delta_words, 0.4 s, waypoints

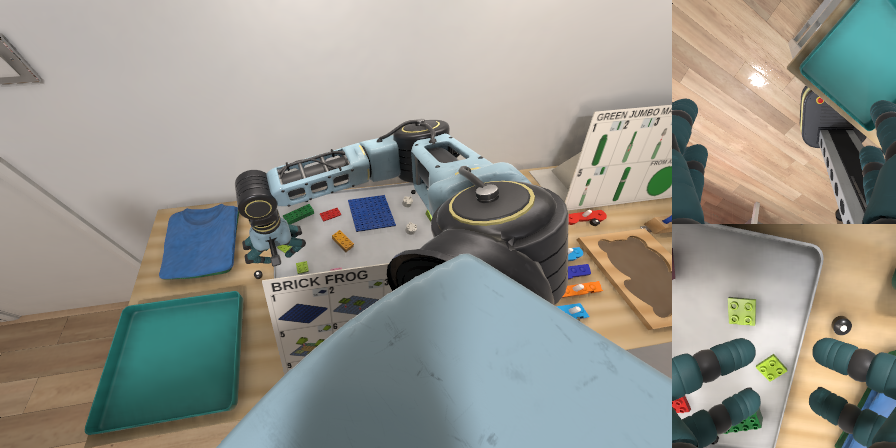R -142 568 306, 0 100 0, -94 0 -33, 31, tips 19 -24 109, 19 24 109, -19 24 109, -19 -23 109. L -527 306 -56, 0 100 0, 67 0 74, 112, tips 19 66 131, 19 -66 131, -19 -66 131, -19 66 131. Base. Head -48 55. Camera 676, 0 82 57, 100 0 0

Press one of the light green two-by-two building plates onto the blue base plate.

R right 44 down 64 away 5 cw 5t500501500i500500500m500500500r500500500 L right 0 B500500500
